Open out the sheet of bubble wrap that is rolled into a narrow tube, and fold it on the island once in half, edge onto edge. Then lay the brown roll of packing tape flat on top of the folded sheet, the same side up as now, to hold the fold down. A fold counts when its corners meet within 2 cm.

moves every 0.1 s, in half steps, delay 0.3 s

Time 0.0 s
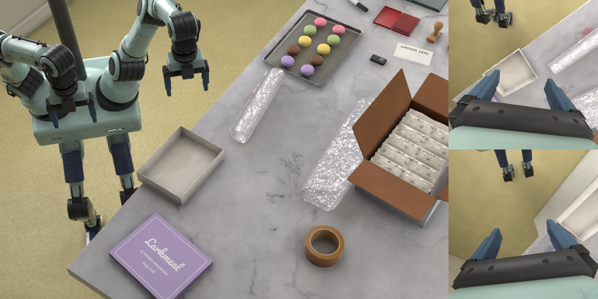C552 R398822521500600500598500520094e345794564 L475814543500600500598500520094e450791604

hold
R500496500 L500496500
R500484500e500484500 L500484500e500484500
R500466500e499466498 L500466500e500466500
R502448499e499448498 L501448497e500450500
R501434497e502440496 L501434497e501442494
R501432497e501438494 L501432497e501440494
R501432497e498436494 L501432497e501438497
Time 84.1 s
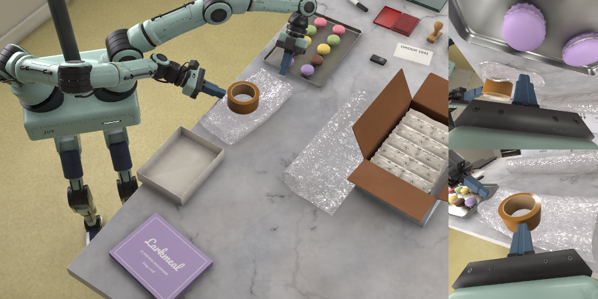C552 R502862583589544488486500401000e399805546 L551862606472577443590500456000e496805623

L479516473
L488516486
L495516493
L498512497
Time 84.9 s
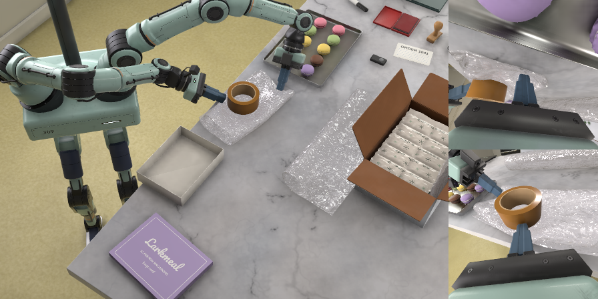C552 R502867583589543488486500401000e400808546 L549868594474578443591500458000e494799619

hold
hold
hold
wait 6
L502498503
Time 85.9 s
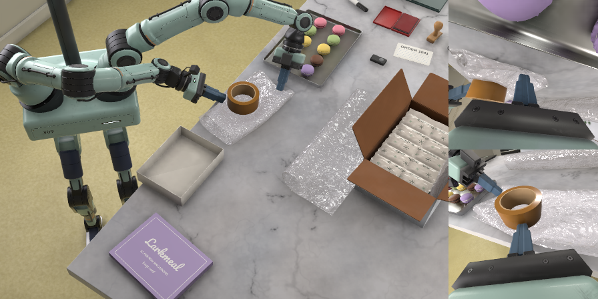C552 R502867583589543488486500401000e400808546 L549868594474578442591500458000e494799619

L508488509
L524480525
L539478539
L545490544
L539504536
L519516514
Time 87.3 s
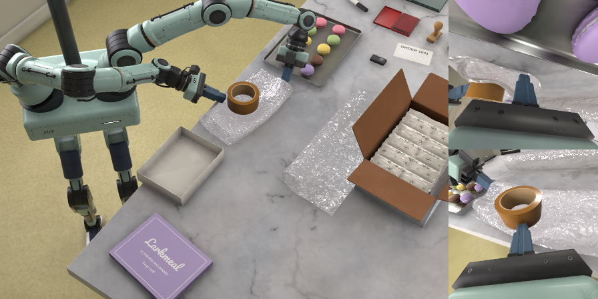C552 R503867583589543488486500401000e400808546 L551868595474577443591500458000e496803619

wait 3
R498506501
R496506501
R492506503
R492506503
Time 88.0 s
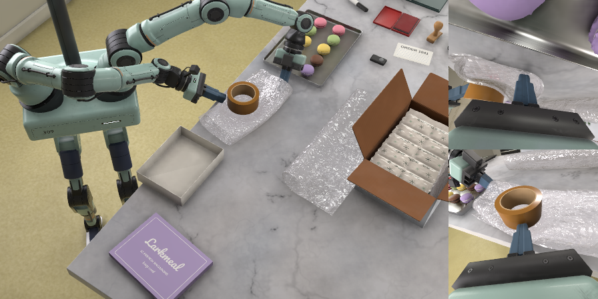C552 R502867583589543488486500401000e400808546 L549869593474577442591500458000e494800619

R491506504
R492506503
R492506503
hold
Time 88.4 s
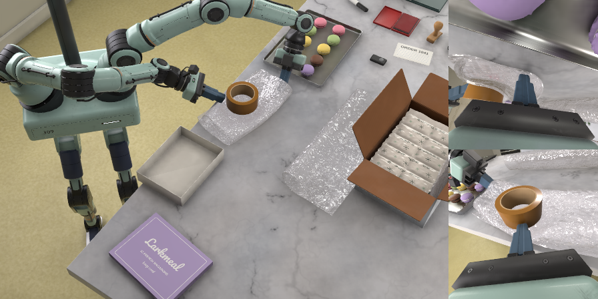C552 R502867583589543488486500401000e400808546 L549869593474577442591500458000e494800619

hold
hold
hold
R497504499
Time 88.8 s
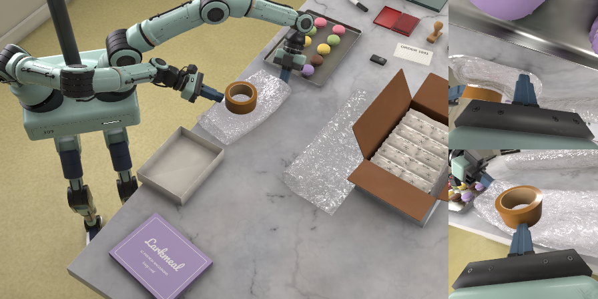C552 R501867583589543488486500401000e399808545 L549869593474577442591500458000e494800619

R496504498
R493504497
R492504496
R491504494
R491504494
R492504496
R493504497
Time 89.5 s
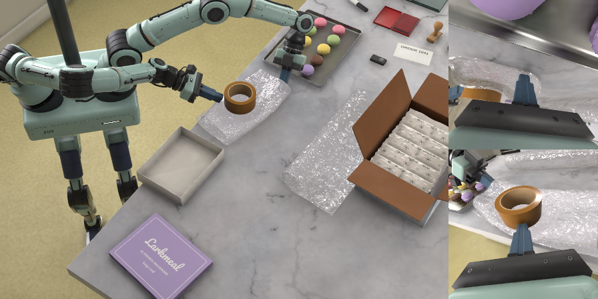C552 R500867583589543488486500401000e399807545 L549869593474577442591500458000e494800619

hold
hold
hold
R500508500 L498504501
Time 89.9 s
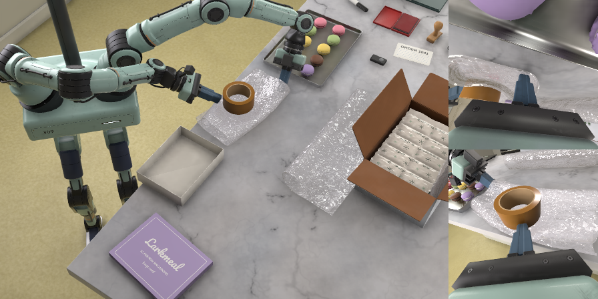C552 R499867582589543488487500401000e398807544 L549869593474577442591500458000e494800619

L495498503
R500510500 L486494512501504502500
L474490523500512500500
L459488533498520501500
L449490540497524502500
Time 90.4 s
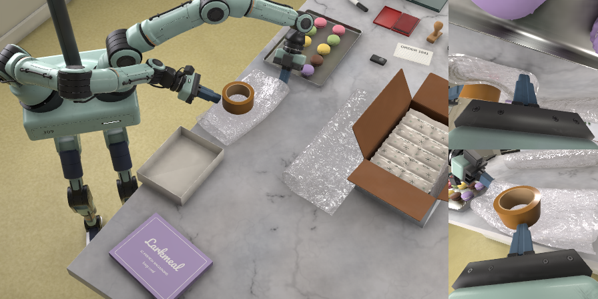C552 R498867582589543488487500401000e398807544 L549869593474577442591500458000e494799619

L446492542497522502500
L447494543498518504500
L451494541
L453494537499506503500
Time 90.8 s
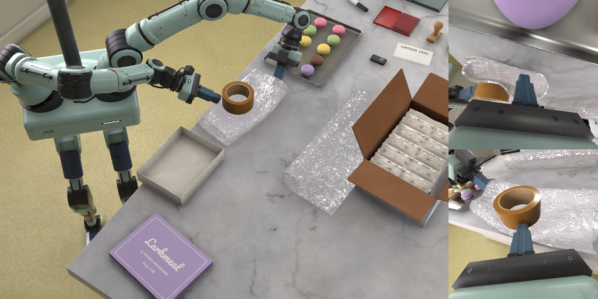C552 R498867582589543488486500401000e398807544 L545867597470577444588500452000e492797620

L457494537
L459494536500502500500
L462496533
L465496531
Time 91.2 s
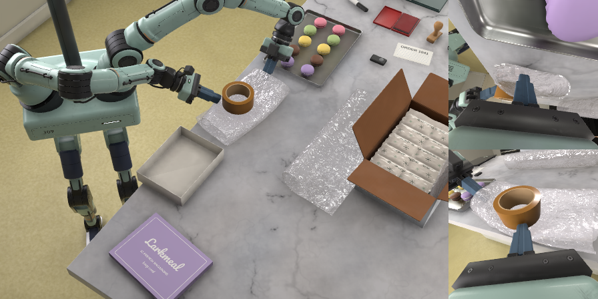C552 R498867582589543488486500401000e398807544 L535866604463576446583501444000e489792622

L469496529
L473496528
L475496527
L479498522
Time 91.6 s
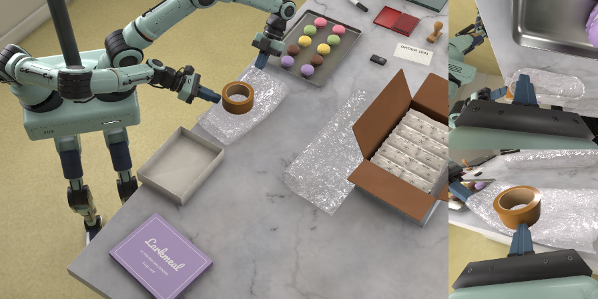C552 R498867582589543488486500401000e398807544 L529865610463576447582500443000e486787623

L486498515
hold
hold
hold
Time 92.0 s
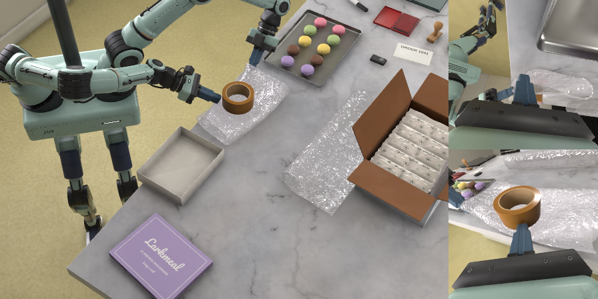C552 R498867582589543488486500401000e398807544 L524864614463576447582500443000e484785624

L505504507
L508506512
L514508520
L519508524
L520506525
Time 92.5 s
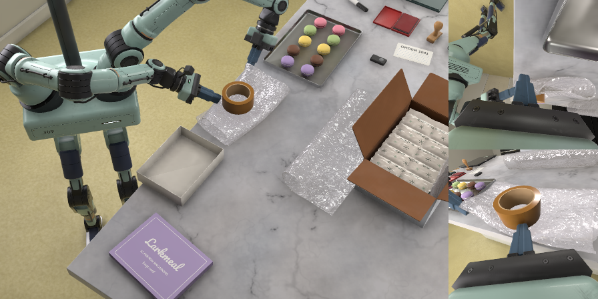C552 R498867582589543488486500401000e398807544 L523864615463576447582501443000e483784624

L523504526
L523500526
L523492526
L517470522
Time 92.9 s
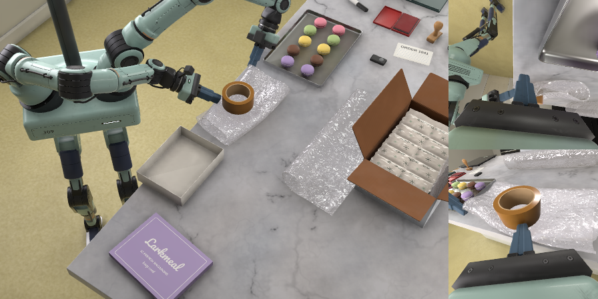C552 R498867582589543488486500401000e398807544 L525865618463576447582501443000e485788626

L509448516
L502442511
L499450506
L499470503
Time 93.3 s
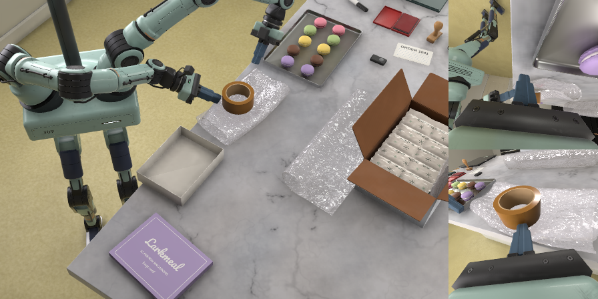C552 R498867582589543488486500401000e398807544 L529864623463576447582501443000e487791628

hold
hold
hold
hold
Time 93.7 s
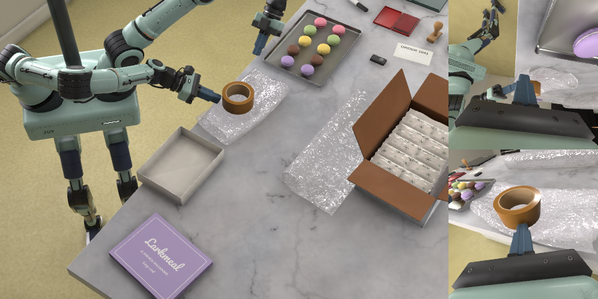C552 R498867582589543488486500401000e398807544 L529856624463576447582501443000e485789628

L493502490
L483502478
L463502453
L444502432
L428504413
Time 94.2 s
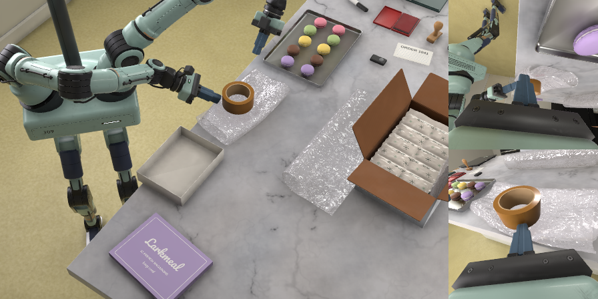C552 R498867582589543488486500401000e398807544 L529856624463576447582501443000e485788628

L421508406
L426520410
L437532422
L451544439
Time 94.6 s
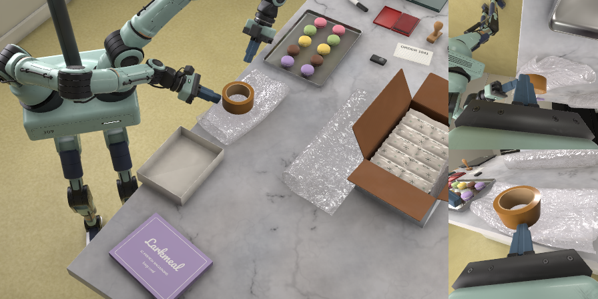C552 R498867582589543488486500401000e398807544 L520856613463576447582500443000e480780622

L464548454
L478544471
L489538484
L495530493
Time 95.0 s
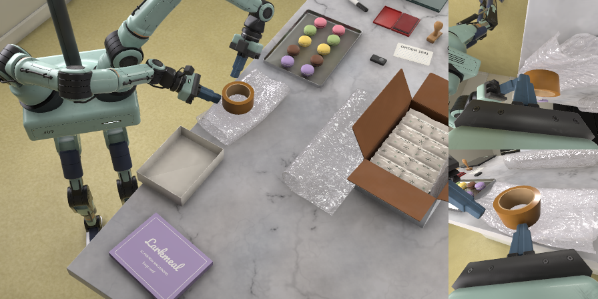C552 R498867582589543488486500401000e398807544 L510860601463576447582501443000e473773616

L501524497
R502508496 L502516496498500501500
R505508494 L505510497497500499500
R510508490 L510504493
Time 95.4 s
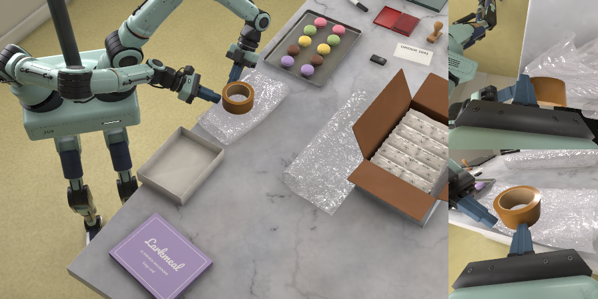C552 R498867582589543488486500401000e398807544 L507867598463576447582501443000e474773616

R514508488 L513502491
R517508486 L514502488
R517508486 L514502488
R515508487 L512502489
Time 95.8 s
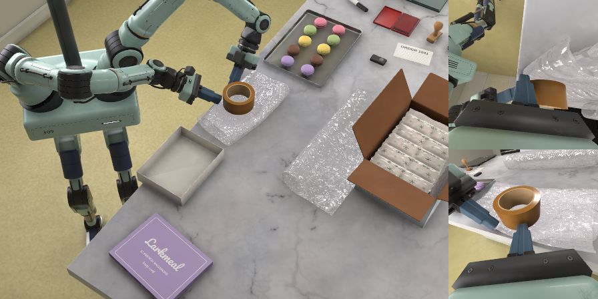C552 R499867582589543488487500401000e398807544 L508868597463575446582500443000e476774616

R512508489 L510502493
L507502495
hold
hold
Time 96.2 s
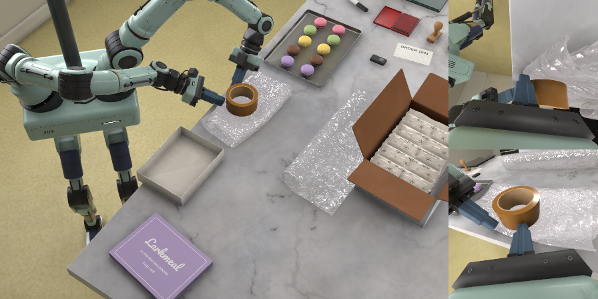C552 R501867580589543488486500401000e398808544 L510868595463575446582500443000e477775616

hold
R503508501 L504504502
R504508502 L506504505
R507508507 L508504509
R511508512 L511504512
R511508516 L513504515
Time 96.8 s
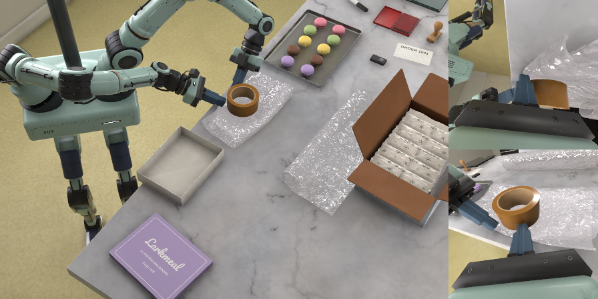C552 R502867579589543488487500401000e398808544 L511868595463575446582500443000e477775616

R512508518 L514504517
R512508518 L514504517
R512508514 L511504516
R508508512 L509504513
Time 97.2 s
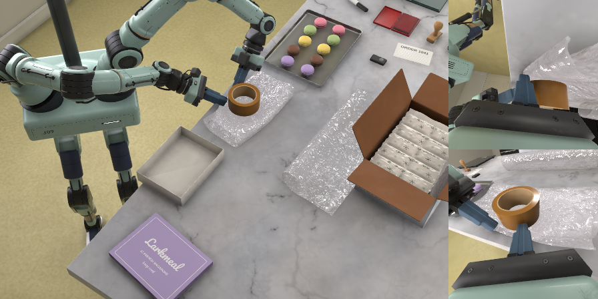C552 R504867580589543487486500401000e399809545 L512869596463575446582500443000e478776617

R506506508
R500496507
R495482503
R483458492
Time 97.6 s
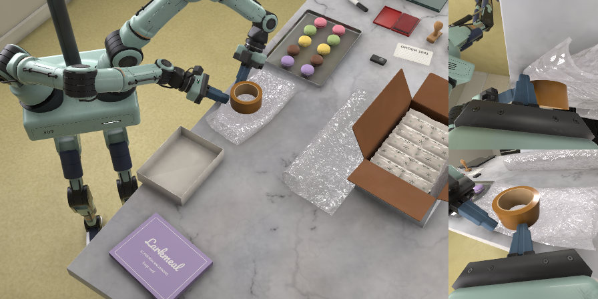C552 R505867582589543487486500401000e401809547 L514869598463575446582499443000e479778618

R472438473
R463428446500494507500 L501502502
R461434422500490514500
R472456410500482524500
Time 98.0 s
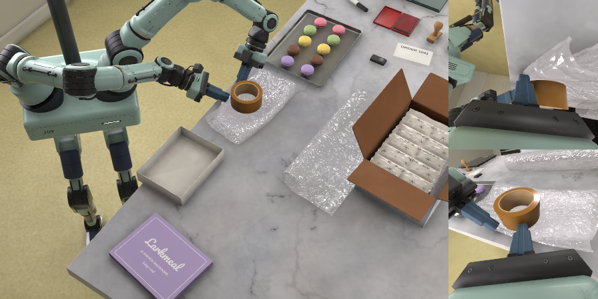C552 R505866583589544488486500401000e400807547 L514869599463575445582500443000e479778618

R486482413499478530500e448418516
R498496423499476530500e471428539
R507494439500480524500e488450540
R508490451501484519500e495486511
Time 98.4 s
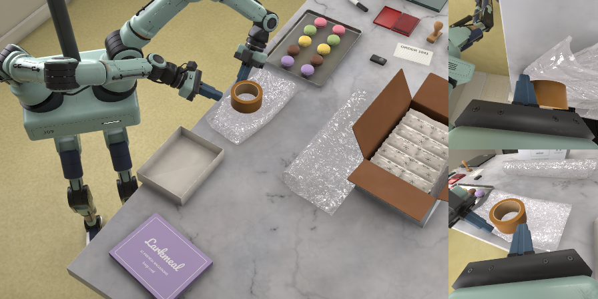C552 R499855574587548490490499401000e389795542 L514869599463575446582500443000e479778618

R508494456500486517500
R505500451499484520500
R505506436499478527500
R504512425498472533500
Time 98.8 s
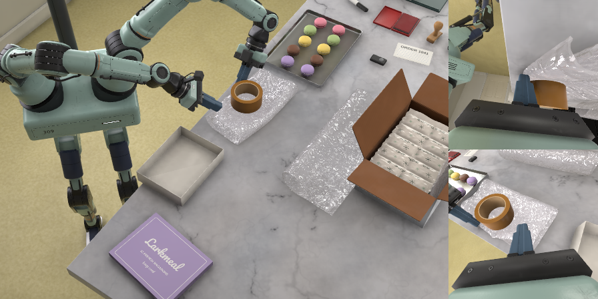C552 R499854561578562501503498400000e386787546 L514869599463575446582500443000e479778618

R505522419499470534500
R504540432500474529500
R505562455
R512572479
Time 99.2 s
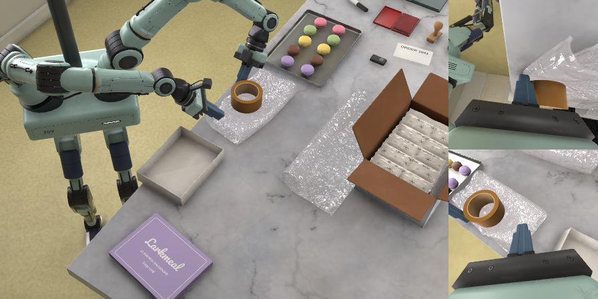C552 R500854551569572508513498401000e387799537 L514869599463575446582500443000e479778618

R523566499
R535548512
R548528528
R543514538
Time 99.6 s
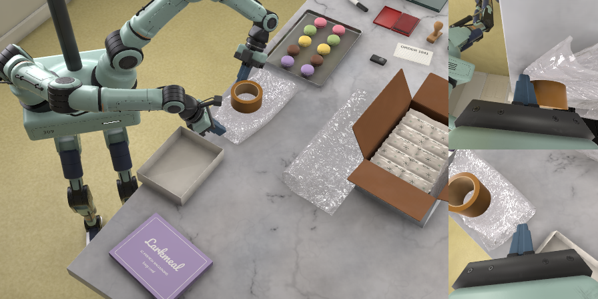C552 R501860543558580515524501403000e392812535 L514869599463575446582500443000e479778618

R526504545
R500500549
R476498546
R463500545
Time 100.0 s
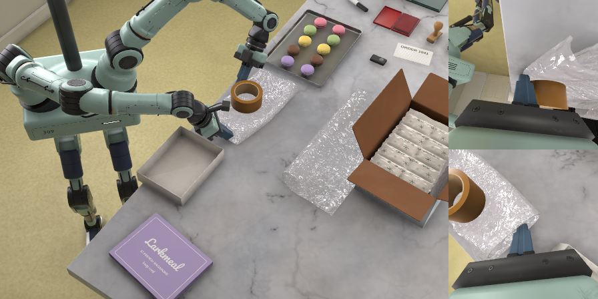C552 R507868546558580515524501403000e399817540 L514869599463575446582500443000e479778618

R457502539
R461506532
R476510521
R488512511
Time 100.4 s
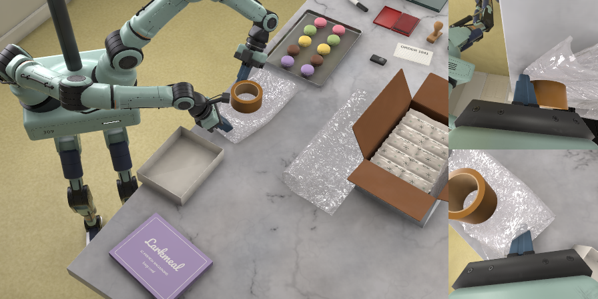C552 R506868553558580515524500403000e397813540 L514869599463575446582500443000e479778618

hold
hold
hold
hold
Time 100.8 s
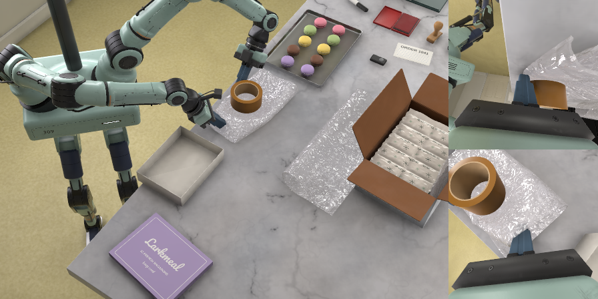C552 R501869557558580515524500403000e394809538 L514869599463575446582500443000e479778618

L503502501
L506502501
L507502503
L507502503
L507502503
hold
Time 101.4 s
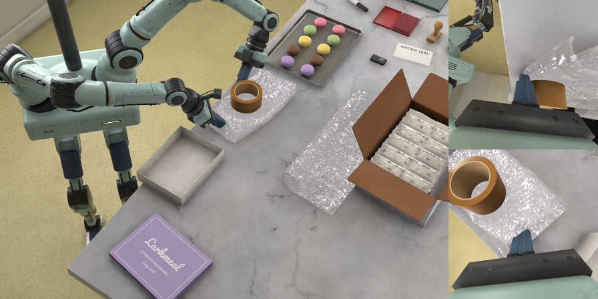C552 R500869558559580515524500403000e393809538 L515869599463575446582500443000e479778618

hold
hold
R497500502 L500506500
R493496505 L500508500
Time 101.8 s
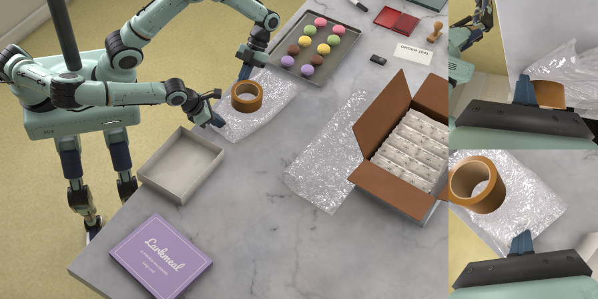C552 R500869558558580515524500403000e393809538 L515869599463575446582500443000e480779618

R483492514
R473488524
R465486531
R464488532
R464490529
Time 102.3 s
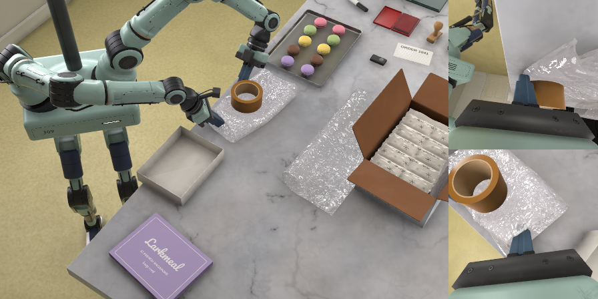C552 R499868558558580515524501403000e393808537 L515869599463575446582500443000e480779618

R465490527
R468492524
R474492518
R484496511
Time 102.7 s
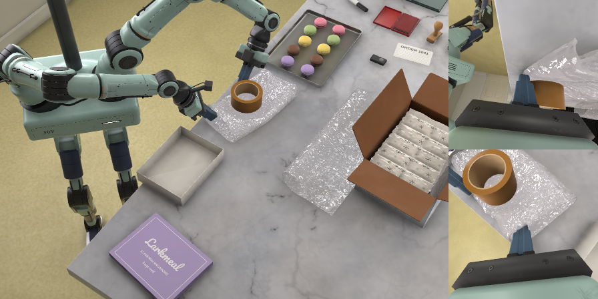C552 R494866563558580515524500403000e389802537 L515869599463575445582499443000e480779618

hold
hold
hold
R501500502
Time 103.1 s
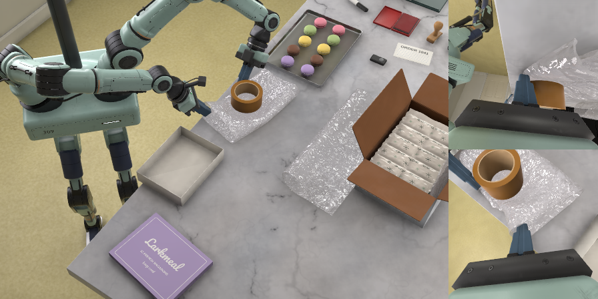C552 R489865567558580515524500403000e386797537 L515869599463575445582499443000e480779618

hold
R497500499
R492500498
R485500496
R477502494
R474502494e479482495
R473502492e477482494
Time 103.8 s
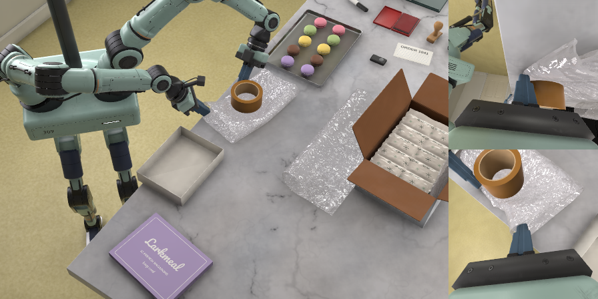C552 R488865567558580515524500403000e385797537 L515869599463575445582499443000e480779618

R471496493e475480493
R469492490e472482490
R467476487
R468460481
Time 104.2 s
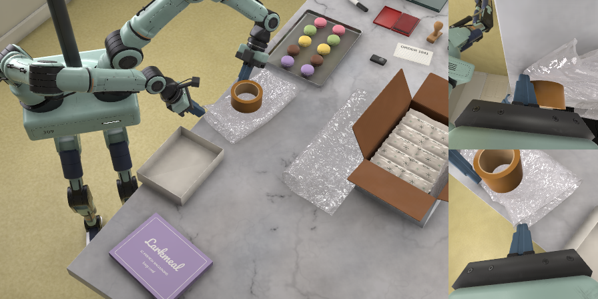C552 R484865566558580515524500403000e382794536 L515869599463575445582499443000e480779618

R470450482
R479452483
R485466489
hold
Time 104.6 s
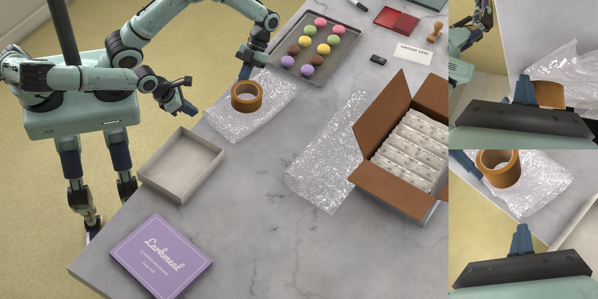C552 R479862564558580515524501403000e377791534 L515869599463575445582500443000e480779618

hold
hold
hold
hold
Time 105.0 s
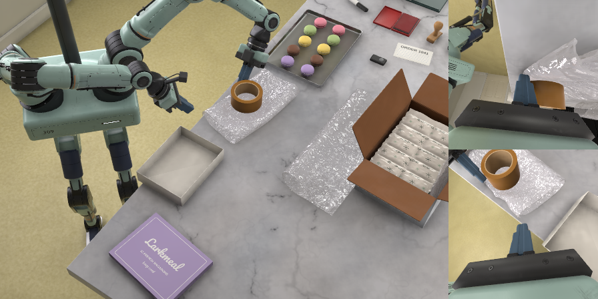C552 R475855561558580515524501403000e372789533 L515869599463575445582499443000e480779618

hold
R503500501
R504500499
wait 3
R512502504
R527504508
R556508515
R578510522
